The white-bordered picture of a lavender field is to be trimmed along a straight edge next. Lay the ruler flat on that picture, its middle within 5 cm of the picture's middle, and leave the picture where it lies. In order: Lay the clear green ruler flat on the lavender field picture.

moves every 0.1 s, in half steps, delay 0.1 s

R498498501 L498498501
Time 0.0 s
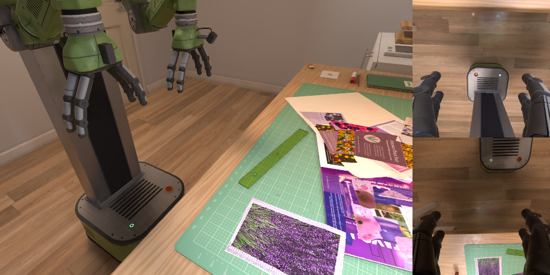C534 R454554352499600502555499584126t518426647i518574647m482574647r482426647e395519395 L489561416500600499446499416126t518574647i518426647m482426647r482574647e447525476

hold
hold
L499500503
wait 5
R501500502
R511500503499494498500t500502501i500499501m500499501r500501501
R522498504499490498500t500507502i500490503m500490503r500510503
R534498504501486497500t500502500i500498500m500498500r500502500
R544498506501482497500t500505499i500495499m500495499r500505499
R550500505501478497500t500507499i500495499m500495499r500505499
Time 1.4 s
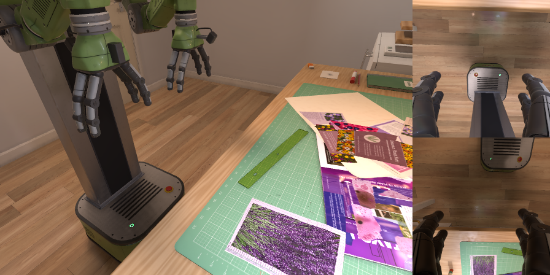C534 R459554353500600502548498588122t518430648i518569648m482569648r482431648e400519393 L489561416500600499446500416126t518574647i518426647m482426647r482574647e447525476

R553502505500476496500t500506501i500491502m500491502r500509502
R558504507500474496500t500498499i500501499m500501499r500499499
R562506510500474496500t500501500i500498499m500498499r500502499
R569506510499470494500t500508499i500493498m500493498r500507498e543500486
R572506511501470493500t500511500i500491499m500491499r500509499
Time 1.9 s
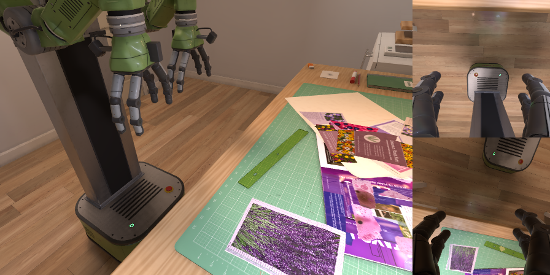C534 R475555355502600503526497597111t518436647i518563647m482563647r482437647e411519388 L489561416501600499446500416126t518574647i518426647m482426647r482574647e447525476

R575506512501468493500t500510499i500490499m500490499r500510499
R575510512501466493500t500507500i500495500m500495500r500505500e548498488
R577514513500466491500t500505500i500495500m500495500r500505500
R579516516500466491500t500505500i500492500m500492500r500508500
R578518517499466494500t500507500i500490497m500490497r500510497
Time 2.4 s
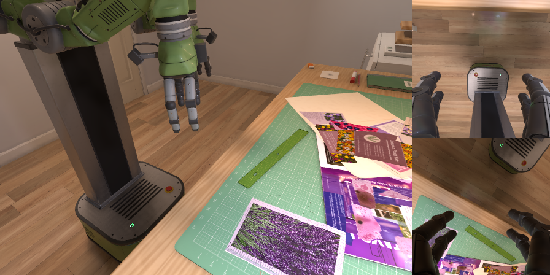C534 R496559358505600505495495600085t518450647i518551647m482551647r482449647e425518385 L489561416501600499446500416126t518574647i518426647m482426647r482574647e447525477

R574520519501466493500t500508497i500493498m500493498r500507498
R571520518500466491500t500507495i500494495m500494495r500506495
R570520519500468491500t500506492i500495493m500495493r500505493
R570522519501468493500t500506492i500495493m500495493r500505493
R568524520501468493500t500506492i500494491m500494491r500506491
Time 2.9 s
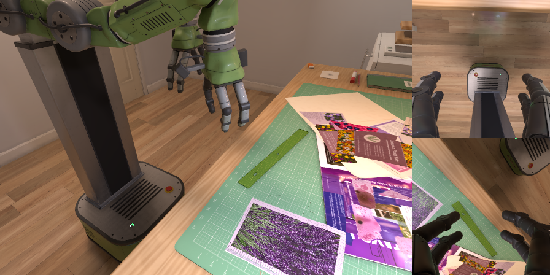C534 R518565364507599508461495592059t518462639i518537639m482537639r482463639e440516383 L489561416501600499446500416126t518574647i518426647m482426647r482574647e447525477

R563526520501470493500t500509492
R559526520499472494500i500496494m500496494r500504494
R554524521498474492500i500496497m500496497r500504497
R548524522501476493500t500500504i500494498m500494498r500506498
R542524518501478493500t500494505i500499500m500499500r500501500
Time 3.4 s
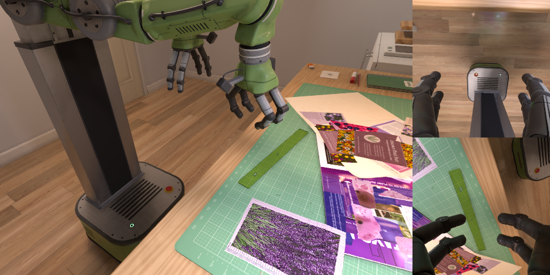C534 R532572369509599510440497580044t518471631i518531631m482531631r482469631e452510383 L489561416501600499446500416126t518574647i518426647m482426647r482574647e447525477

R539520513499480494500t500499499i500499500m500499500r500501500
R533518511500484496500t500502496
R525514509500488496500t500506497i500491497m500491497r500509497
R512508505t500500499i500500501m500500501r500501500
Rt500500499i500502501m500502501r500498501
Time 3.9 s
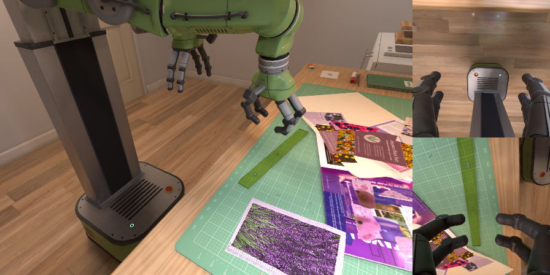C534 R541577372510599512429498570038t518472631i518525629m482525629r482475629e460504383 L489561416500600499446499416126t518574647i518426647m482426647r482574647e447525477

hold
Ri500502500m500502500
Rr500499500
hold
R497498499
R497498499500498500500
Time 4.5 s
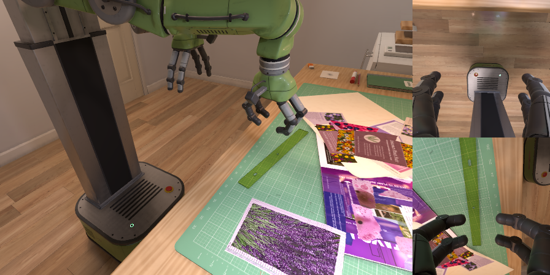C534 R541577372510599512429499570042t518471630i518529631m482529631r482471631e460505383 L489561416500600499446499416126t518574647i518426647m482426647r482574647e447525477

hold
hold
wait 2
L498502501
R496496500e502502499 L497506499e503510496
Re502508499 L497510499e503514496
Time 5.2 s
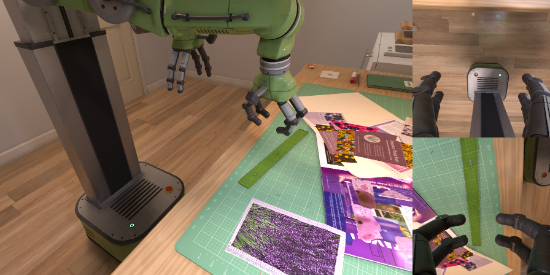C534 R541577372510599512428499570042t518471630i518529631m482529631r482471631e460505382 L489562416500600499446499416126t518574647i518426647m482426647r482574647e447526477

Re502512499 L498514501e501516497
R498496501e502512499 L498518501e501520497
Re502514499 L498522501e501524497
Re502514499 L498524501e501524497
Re504512498 L497528499e501526497
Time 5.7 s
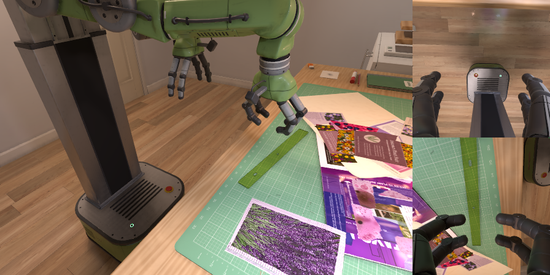C534 R541576372510599512428499570042t518471630i518529631m482529631r482471631e459509383 L489567417500600499446499416126t518574647i518426647m482426647r482574647e447532477

Re504512498 L497530499e501528497
Re504512498 L498526501e501526497
Re504510498 L498518501e501522497
Re504508498 L498516501e501518497
Re504506500 L498514501e501514497
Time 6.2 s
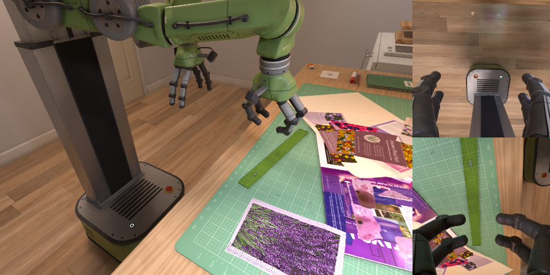C534 R541576372510599512428499570042t518471630i518529631m482529631r482471631e459513383 L489574416500600499446499416126t518574647i518426647m482426647r482574647e447538477

Re504506500 L498512501e501512497
Re504506498 L498510501e501512497
Re504504498 L498510501e501510497
Re504502498 L498508501e501508497
Re504502498 L497506499e501506497
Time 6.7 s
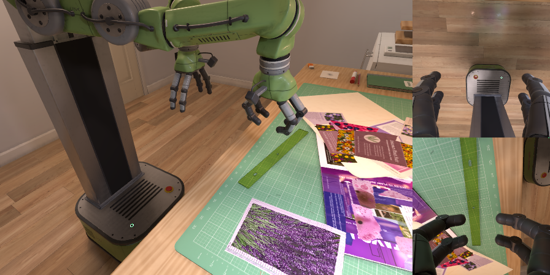C534 R541576372510599512428499570042t518471630i518529631m482529631r482471631e459515383 L489577417500600499446499416126t518574647i518426647m482426647r482574647e447541477

Re504502498 L497502499e501506497
Re504502498 L498504501e501506497
Re504502498 L498506501e501506497
Re504500498 Le501506497
Re504500498 L498502501e501504497
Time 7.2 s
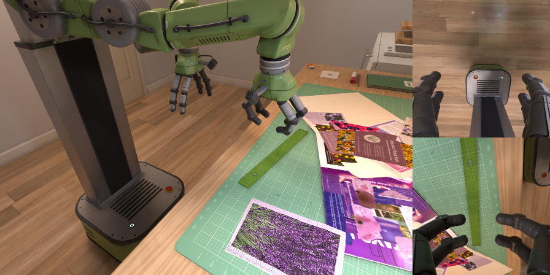C534 R541576372510599512428499570042t518471630i518529631m482529631r482471631e459516383 L489578416500600499446499416126t518574647i518426647m482426647r482574647e447543477

Re504500498 L498502501e501504497
Re504500498 L498504501e501504497
hold
Re504500498 Le501502497
L497500499
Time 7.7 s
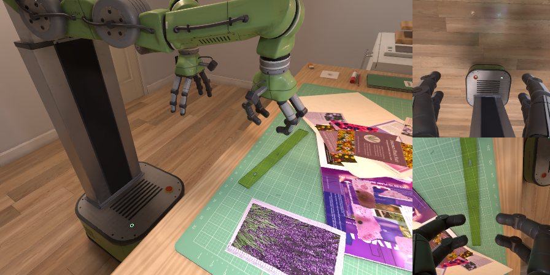C534 R541576372510599512428499570042t518471630i518529631m482529631r482471631e459516383 L489579417500600499446499416126t518574647i518426647m482426647r482574647e447543477

hold
L498500501
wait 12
L498504501
R498496501e502504499 L498510501e502512499
Re502510499 L498516501e501518497
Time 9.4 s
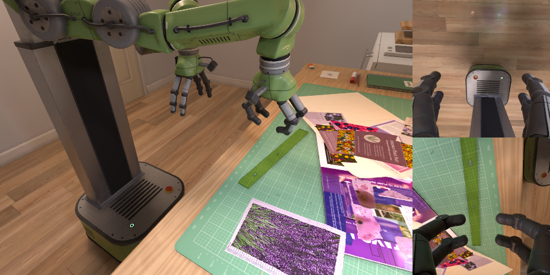C534 R541576372510599512428499570042t518471630i518529631m482529631r482471631e459517383 L489580417500600499446499416126t518574647i518426647m482426647r482574647e447545477

Re502514499 L498522501e501524497
Re504514498 L497528499e503530496
Re504514498 L497532499e503534496
Re504514498 L498536501e501536497
Re504514498 L498540501e500536500
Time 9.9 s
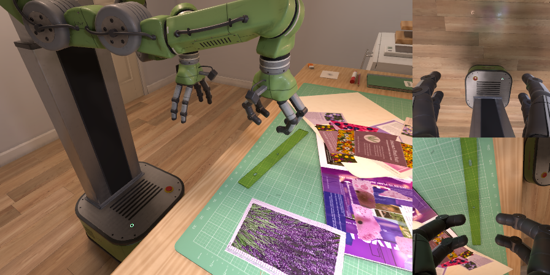C534 R541576372510599512428499570042t518471630i518529631m482529631r482471631e459521383 L489587416500600499446499416126t518574647i518426647m482426647r482574647e447553477

Re504514498 L498536501e500534500
Re504512498 L498530501e501532497
Re506512499 L498526501e503528496
Re506512499 L498524501e503526496
Re504510500 L497522499e503524496
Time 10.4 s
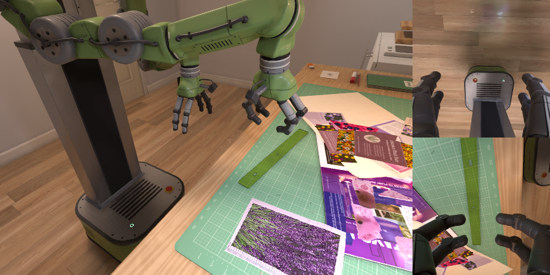C534 R541576372510599512428499570042t518471630i518529631m482529631r482471631e460525382 L489597417500600499446499416126t518574647i518426647m482426647r482574647e447561477

Re504508498 L497522499e503524496
Re504508498 L498522501e501522497
Re504508498 L498520501e501520497
Re504506498 L498518501e501518497
Re504504498 L498514501e501516497
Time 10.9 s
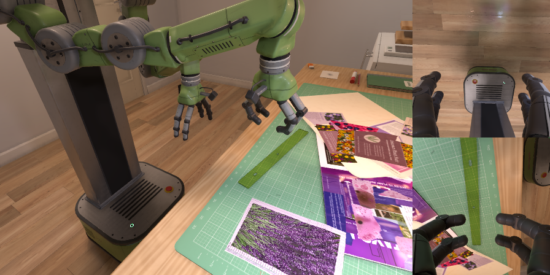C534 R541576372510599512428499570042t518471630i518529631m482529631r482471631e460528382 L489603417500600499446499416126t518574647i518426647m482426647r482574647e447567477

R496500500e504504498 L498512501e501514497
Re502504499 L498510501e503512496
Re504504498 L498510501e501512497
Re504502500 L500510500e501510497
Re504502500 L500508500e501508497
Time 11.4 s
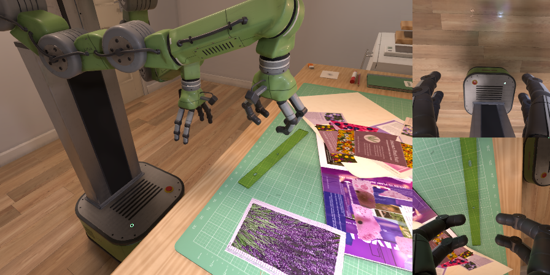C534 R541576372510599512428499570042t518471630i518529631m482529631r482471631e460529382 L489606417500600499446499416126t518574647i518426647m482426647r482574647e447570477

Re504502500 L498506501e501506497
Re504502500 L497506499e501506497
Re504500500 L497504499e501506497
R498500501e504500498 L498504501e501506497
L498502501
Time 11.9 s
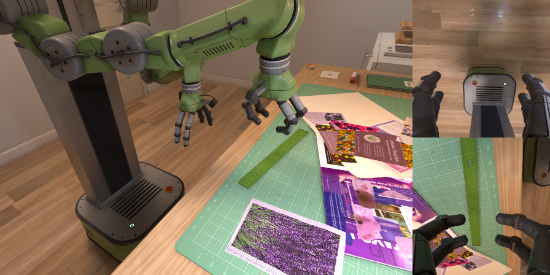C534 R541576372510599512428499570042t518471630i518529631m482529631r482471631e461530382 L489608416500600499446499416126t518574647i518426647m482426647r482574647e447572477

hold
hold
R497502499 L498504501
R497514499e502516499 L498516501e502518499
R498532501e502532499 L500532500e501534497
R498544501e502542499 L500544500e501542497
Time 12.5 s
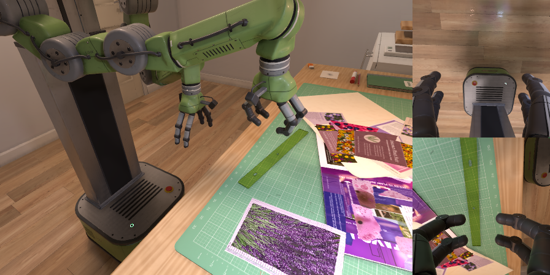C534 R541579372510599512428499570042t518471630i518529631m482529631r482471631e461534382 L489611417500600499446499416126t518574647i518426647m482426647r482574647e447576477

R498542501e502542499 L498544501e502542499
R497534499e502538499 L497534499e502538499
R496518502e502522499 L497518499e501522497
hold
hold
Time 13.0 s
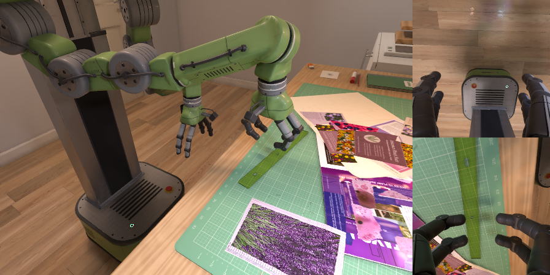C534 R541588372510599512428499570042t518471630i518529631m482529631r482471631e461541382 L489619416500600499446499416126t518574647i518426647m482426647r482574647e447583477

R497500499
hold
hold
R497500495498500501500
R494500489
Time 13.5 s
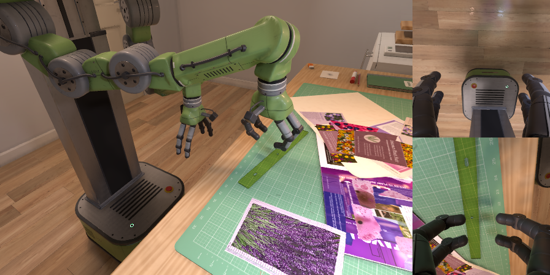C534 R541588372510599512428499570042t518471630i518529631m482529631r482471631e461541382 L489619416500600499446499416126t518574647i518426647m482426647r482574647e447583477

R493502483497500504500
R491504480494500506500
R492506477492500507500
R490508478492500507500
R491510480492500507500
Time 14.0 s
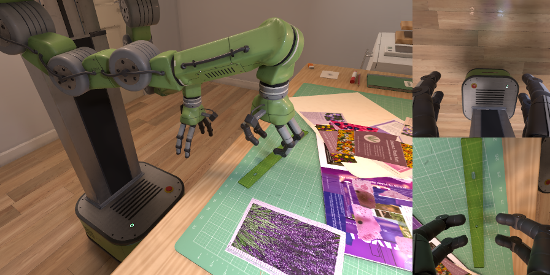C534 R539590366505600507428499570042t518471630i518529631m482529631r482471631e462539381 L489619416500600499446499416126t518574647i518426647m482426647r482574647e447583477

R492514481494500506500
R494514485494502506500
R493516488492502507500
R495512491494500506500
R497510495496500505500
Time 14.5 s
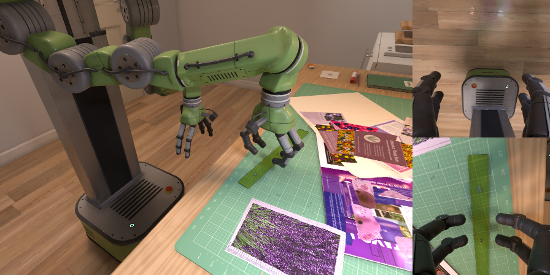C534 R538594362499600501429499570042t518471630i518529631m482529631r482471631e464537380 L489619416500600499446499416126t518574647i518426647m482426647r482574647e447583477

R498506496
hold
hold
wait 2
R496504500
R496512497
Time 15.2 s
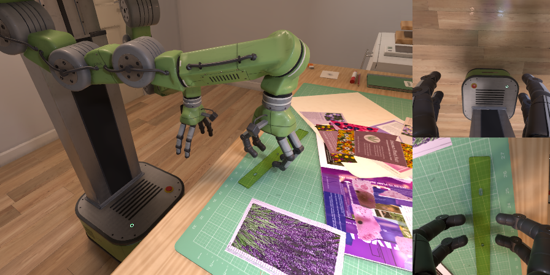C534 R538595361498600500429499570042t518471630i518529631m482529631r482471631e464537380 L489619416500600499446499416126t518574647i518426647m482426647r482574647e447583477

R496514497
R497512499
R497512499
R497510499
R496506500
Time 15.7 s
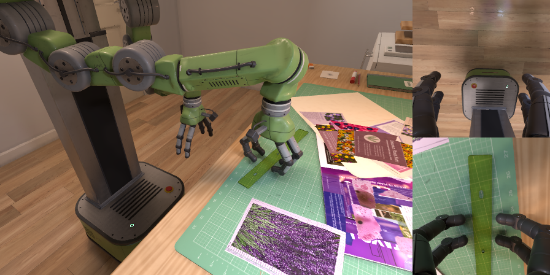C534 R538599361498600500429499570042t518471630i518529631m482529631r482471631e464539380 L489619416500600499446499416126t518574647i518426647m482426647r482574647e447583477

R496506500
hold
hold
R497504499
R497506499
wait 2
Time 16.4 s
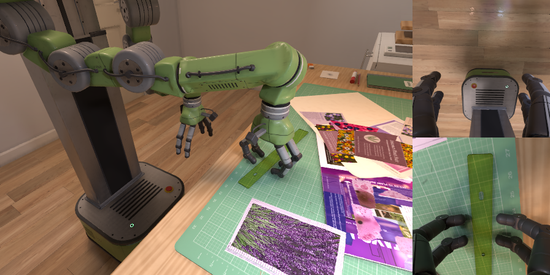C534 R538600361498600500429499570042t518471630i518529630m482529630r482471630e464540380 L489619417500600499446499416126t518574647i518426647m482426647r482574647e447583477

Rt500506500i500495500m500495500r500505500
hold
hold
Ri500495500m500495500r500505500
Rt500501500m500495500r500505500
Rt500501501i500496501
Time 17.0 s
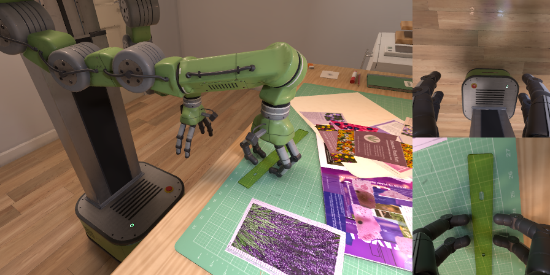C534 R538600361498600500429499570031t518477630i518524630m482524630r482477630e464540380 L489619416500600499446499416126t518574647i518426647m482426647r482574647e447583477

Rt500502501i500496501m500496501r500504501
Rt500503501i500496501m500496501r500504501
Rt500504500i500495500m500500501r500502500
Rt500504500i500500499r500500499
Rt500500499i500498499m500498499r500502499
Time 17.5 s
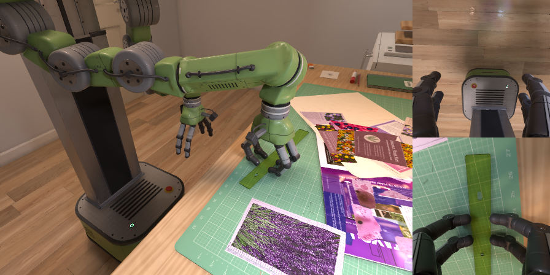C534 R538600360498600500429499570025t518479631i518520630m482520631r482480630e464540380 L489619416500600499446499416126t518574647i518426647m482426647r482574647e447583477

R496502500t500502499i500494498m500494498r500505498
R496494502t500502499i500493498m500493498r500506498
R496486502t500503499i500494498
R498480501t500503498 L498498501
R498478501r500507497
R498476501
R496478500
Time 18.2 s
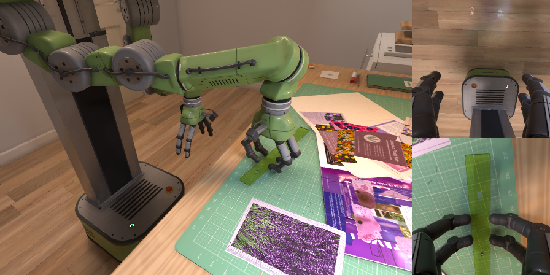C534 R538596361498600500429499570024t518479631i518519631m482520631r482480631e464538380 L489619417500600499446499416126t518574647i518426647m482426647r482574647e447583477

R496480500
R498482501
R498480501
R496484502
hold
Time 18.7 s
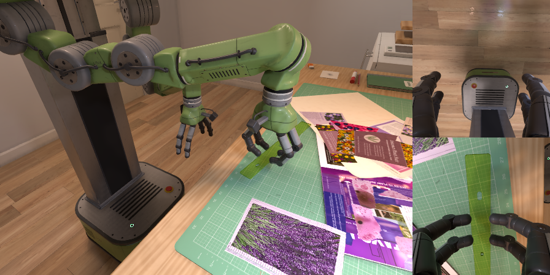C534 R538591361498600500429499570024t518479631i518519631m482520631r482480631e464535380 L489619417500600499446499416126t518574647i518426647m482426647r482574647e447583477

hold
R497498499
hold
R496496497500502500500
R495496491500506500500
R491496484500510500500
R489498479500514500500
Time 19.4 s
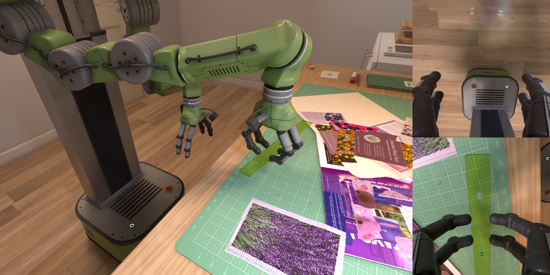C534 R537590359498600500432498573024t518479631i518519631m482520631r482480631e464535379 L489619417500600499446499416126t518574647i518426647m482426647r482574647e447583477

R488498477500516500500
R487496475500518500500
R486494474500520500500
R487494471500522500500
R486494469500522500500
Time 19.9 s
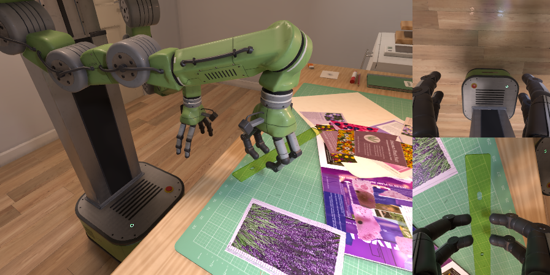C534 R535590352498600500444498583024t518479631i518519631m482520631r482480631e462535375 L489619417500600499446499416126t518574647i518426647m482426647r482574647e447583477

R486496469500524500500
R485498467500526500500
R482498467500526500500
R481498465500526500500
R481500465500528500500
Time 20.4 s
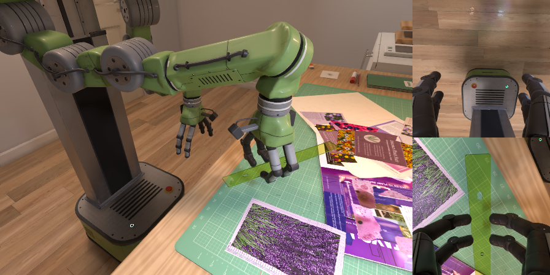C534 R532589343498600501465498594024t518479631i518519631m482520631r482480631e461536370 L489619416500600499446499416126t518574647i518426647m482426647r482574647e447583477

R484500466500528500500
R483500464500530500500
R483500464499530498500
R482502462497530499500
R483502464498528501500
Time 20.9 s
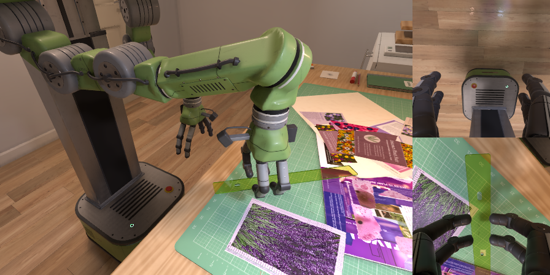C534 R528590332498600501494499600024t518479631i518519631m482520631r482480631e459538365 L489619416500600499446499416126t518574647i518426647m482426647r482574647e447583477

R484502466500528500500
R483504468500528500500
R484506470500528500500
R486506469499528498500t500502499i500495498m500494497r500508496
R487506471499526498500
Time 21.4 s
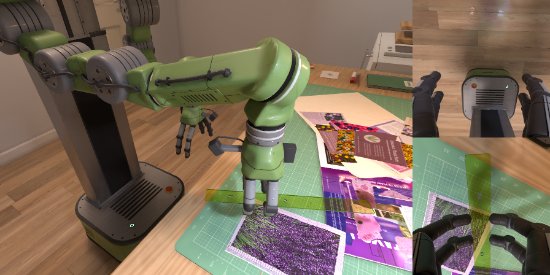C534 R525591324498600502518498598024t518479631i518519631m482520631r482480631e457538361 L489619416500600499446499416126t518574647i518426647m482426647r482574647e447583477

R486506474500524500500
R487504475500524500500
R488504477500522500500
R486506478500520500500
R487504480499518498500
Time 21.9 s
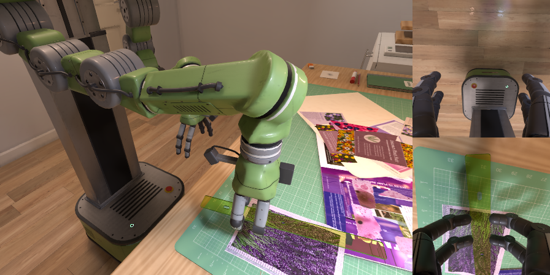C534 R522594316499600502539498592024t518479631i518519631m482520631r482480631e456538356 L489619416500600499446499416126t518574647i518426647m482426647r482574647e447583477

R489504483499516498500
R491504487500514500500
R491502487498512501500
R492502493498508501500
R495498498500504500500
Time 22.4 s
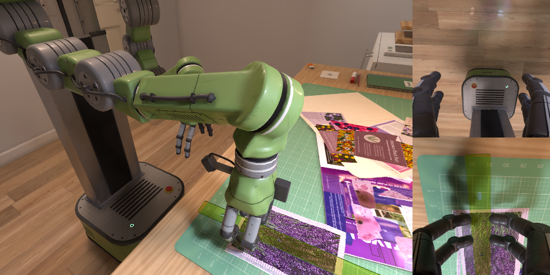C534 R520595311499600502552499586024t518479631i518519631m482520631r482480631e455538355 L489619416500600499446499416126t518574647i518426647m482426647r482574647e447583477

hold
hold
hold
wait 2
R498498505
hold
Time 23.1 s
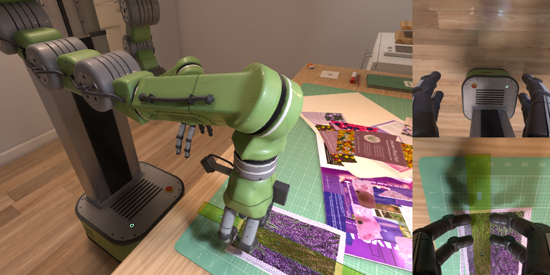C534 R520595311499600502553499585024t518479631i518519631m482520631r482480631e455538354 L489619416500600499446500416126t518574647i518426647m482426647r482574647e447583477

hold
hold
R496502502
R496508502
R496510502
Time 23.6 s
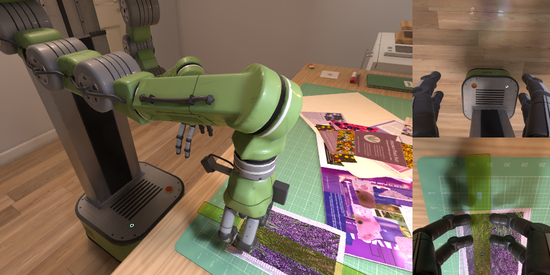C534 R520596312499600502553499585024t518479631i518519631m482520631r482480631e455539355 L489619416500600499446499416126t518574647i518426647m482426647r482574647e447583477

R496510502
R496510502
R499508503
R499506503
hold
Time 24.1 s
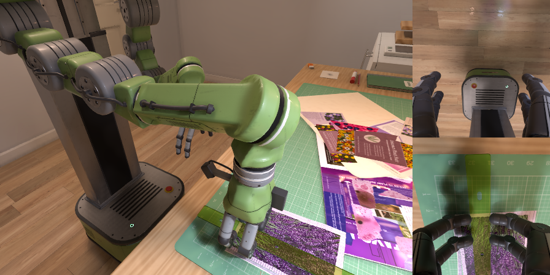C534 R520599312499600502552499585024t518479631i518519631m482520631r482480631e455540355 L489619416500600499446499416126t518574647i518426647m482426647r482574647e447583477

R498500501
hold
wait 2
Rt500501500i500498499m500497498r500504498
Rt500500501i500499500m500499500r500501500
Rt500499500i500501500m500501500r500499500
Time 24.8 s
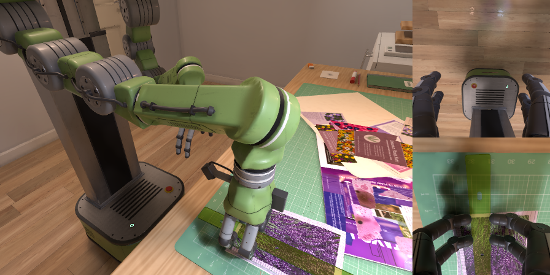C534 R520599311499600502553499585025t518479631i518519631m482520631r482480631e455540355 L489619416500600499446499416126t518574647i518426647m482426647r482574647e447583477

Rt500498500i500502500m500502500r500498500
Rt500497499i500503500m500503500r500497500
Rt500493500i500508500m500508500r500493500
R496498502t500495500
hold
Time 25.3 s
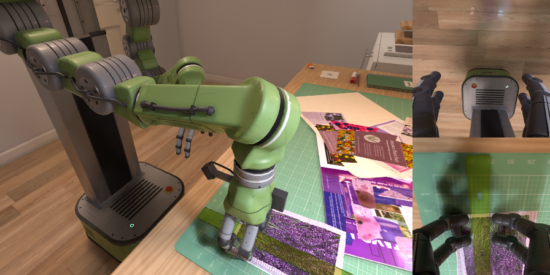C534 R520599311499600502552499585038t518472631i518527631m482527631r482473631e455540355 L489619416500600499446499416126t518574647i518426647m482426647r482574647e447583477

hold
hold
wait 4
R496490502
R496482502
R496474502
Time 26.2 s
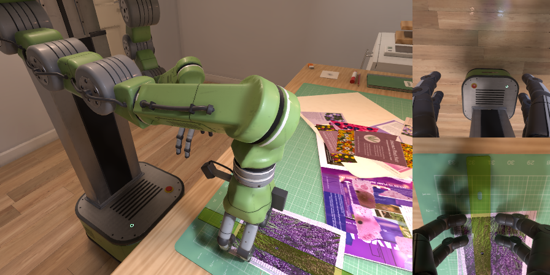C534 R520597311499600502552499585040t518472631i518528631m482528631r482472631e455540355 L489619416500600499446499416126t518574647i518426647m482426647r482574647e447583477

R496468505
R492458507
R487452509t500498500i500502500m500502500r500498500
R478448514t500494503i500508504m500507504r500492504
R469448519t500496503i500502499m500501499r500498499
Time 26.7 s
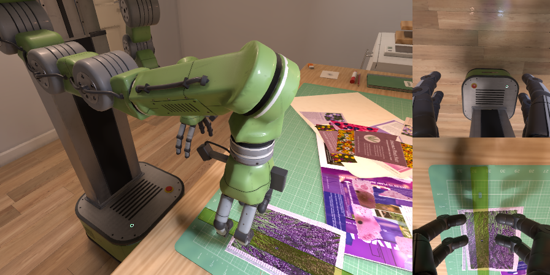C534 R516585313500600502553499585048t518468633i518532633m482532633r482468633e453538356 L489619416500600499446499416126t518574647i518426647m482426647r482574647e447583477

R462450523t500496503i500505504m500505504r500495504
R458452523t500497502i500504503m500504503r500496503
R454458525t500494507i500507510m500507510r500493510
R451466527t500489512i500511512m500511512r500489512
R451476527t500486509i500516509m500516509r500484509
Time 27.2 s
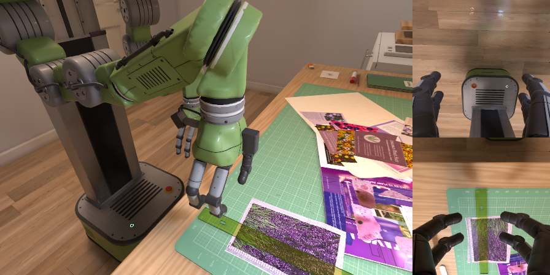C534 R505574319500600501553499585070t518458644i518544644m482543644r482457644e445538361 L489619416500600499446499416126t518574647i518426647m482426647r482574647e447583477

R453482526t500484505i500518505m500518505r500482505
R458488523t500480501i500518501m500518501r500482501
R465490519t500480501i500518500m500518500r500482500
R479494511t500483500i500516499m500516499r500484499
Ri500511500r500489500
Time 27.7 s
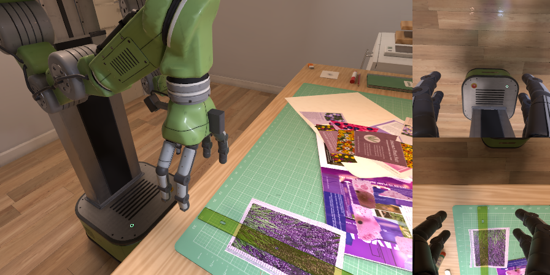C534 R497571324500600502552499585122t518431647i518569647m482569647r482431647e437537366 L489619416500600499446499416126t518574647i518426647m482426647r482574647e447583477

Rt500495500i500505500m500505500r500495500
hold
hold
hold
hold
